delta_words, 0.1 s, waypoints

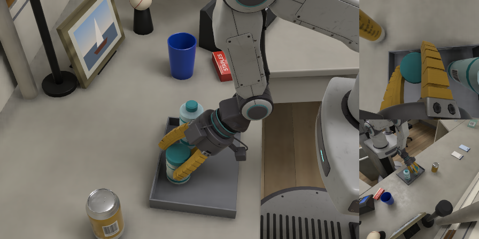R -12 744 555, -64 77 -2, -4 0 100, 66. Camera 1541, 0 74 67, 100 0 0

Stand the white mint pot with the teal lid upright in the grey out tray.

R right 0 tipaway 0 open 26
